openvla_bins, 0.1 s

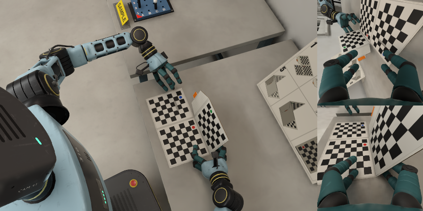R 173 161 919, -13 -51 85, 98 -21 2, 57, tips 19 -37 131, 19 37 131, -19 36 131, -19 -37 131. L 52 -82 983, 59 80 15, -29 3 96, 55, tips 19 36 131, 19 -35 131, -19 -35 131, -19 35 131. Base. Camera 938, -4 -42 -91

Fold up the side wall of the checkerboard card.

128 128 128 128 128 128 128 128 128 128 128 128 128 128 128 128 128 128 128 128 127 130 128 128 128 132 128 128 128 128 128 128 128 128 128 128 128 128 128 128 128
